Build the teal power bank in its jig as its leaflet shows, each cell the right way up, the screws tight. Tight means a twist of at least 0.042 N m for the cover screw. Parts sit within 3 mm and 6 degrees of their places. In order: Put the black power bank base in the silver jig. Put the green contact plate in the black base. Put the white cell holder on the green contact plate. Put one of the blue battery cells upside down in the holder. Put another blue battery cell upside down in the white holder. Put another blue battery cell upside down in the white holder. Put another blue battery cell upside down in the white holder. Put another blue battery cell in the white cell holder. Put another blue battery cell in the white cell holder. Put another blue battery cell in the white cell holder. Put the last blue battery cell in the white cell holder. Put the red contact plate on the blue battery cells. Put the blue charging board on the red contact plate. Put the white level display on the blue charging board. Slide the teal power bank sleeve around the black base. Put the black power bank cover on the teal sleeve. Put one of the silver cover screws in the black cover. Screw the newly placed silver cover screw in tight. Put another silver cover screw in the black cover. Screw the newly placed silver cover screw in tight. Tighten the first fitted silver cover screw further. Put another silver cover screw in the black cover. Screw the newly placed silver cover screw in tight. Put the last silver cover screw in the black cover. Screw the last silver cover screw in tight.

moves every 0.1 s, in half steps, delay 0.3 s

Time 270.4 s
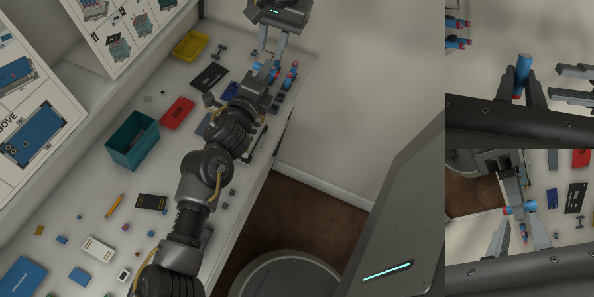C559 R528618378500600500411500546030e579530406 L530629382546499589515402491017e478637260

L500500500543500585500
L500498500538500574500
L499498498533500563500
L501498498526500547500
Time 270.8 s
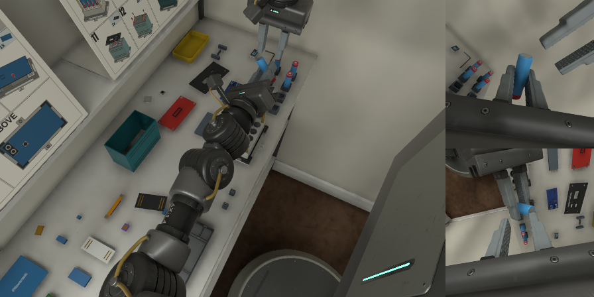C559 R528618378500600500411500546030e579530406 L530630382546499589573444462017e471629262

L502500499518500532500
L502500499509500516500
L500500500
hold
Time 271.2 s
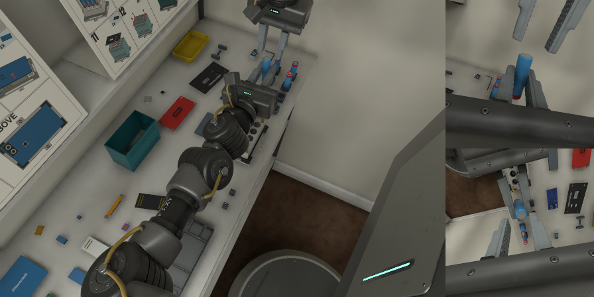C559 R528618378500600500411500546030e579530406 L530629381546500589588492454017e468624264

hold
R499502498
R500508500500500500503
R502516499e498504501
R502524499
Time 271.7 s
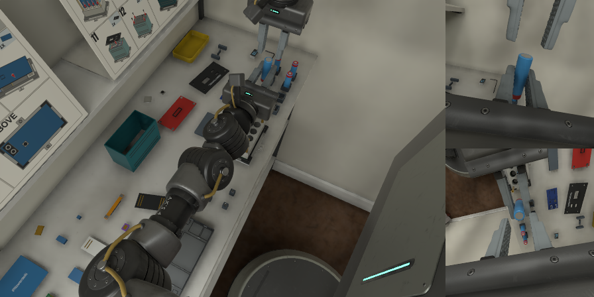C559 R528618378500600500411500546030e579530406 L530630381546499589589500454017e467624265

R502526499500500500495
R502526499
R502518501
R502510499500500500505
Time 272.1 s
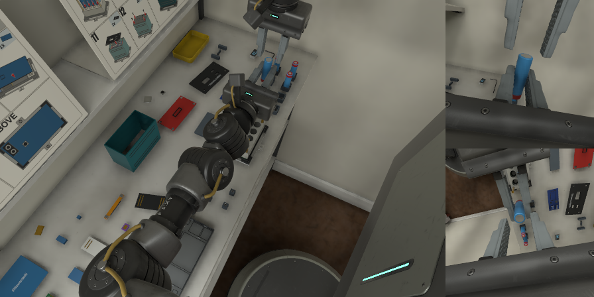C559 R528621378500600500411500546033e579531406 L530630381546499589589500454017e467624265

R502504499
hold
hold
hold
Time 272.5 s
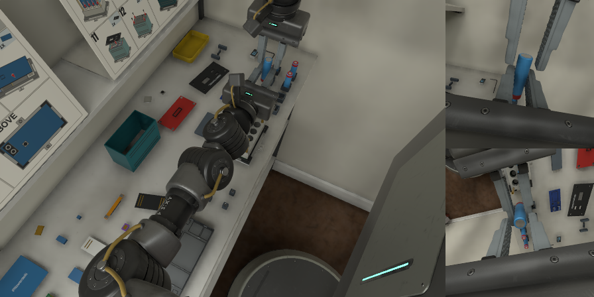C559 R529625378500600500411500546028e578534407 L530630382546499589589500454017e467624265

hold
R500500500500500500481
hold
hold
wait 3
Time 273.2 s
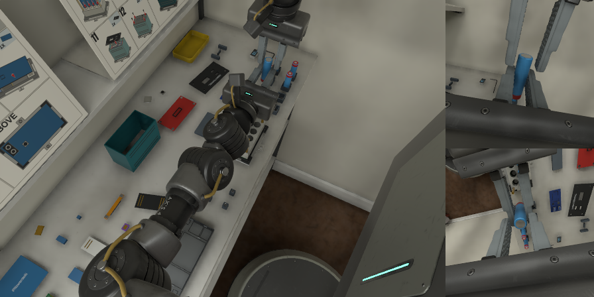C559 R529625379500600500411500546025e578534407 L530630381546499589589500454017e467624265

hold
hold
hold
hold
L498498501500500500517
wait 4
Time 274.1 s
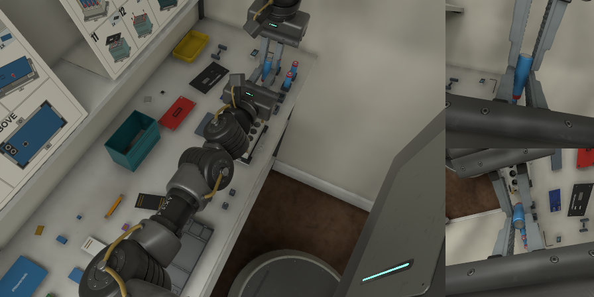C559 R529625379500600500411500546017e578534407 L530630381546499589589500454019e467624265

hold
L497500490
L492500479
L483500463
L478498446
L478498429
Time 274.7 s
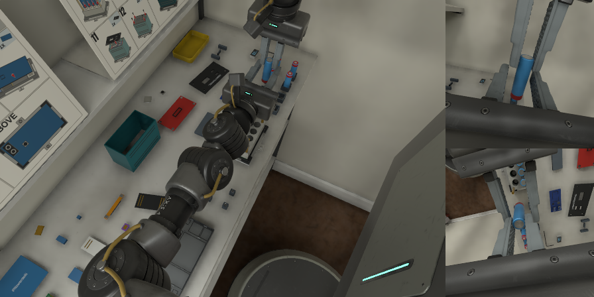C559 R529625379500600500411500546017e578534407 L530629381546499589589500454034e467624264

L481498420500500500505e464502431
L494500414
L506500413500500500504
L519502413
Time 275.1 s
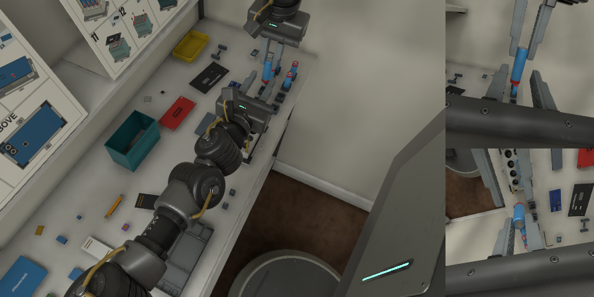C559 R529625379500600500411500546017e578534407 L526629371546500589589500454034e461624255

R499500498 L525500412
R496502493 L523500421
R490504486 L518500432e496512451
R481510476 L513502452
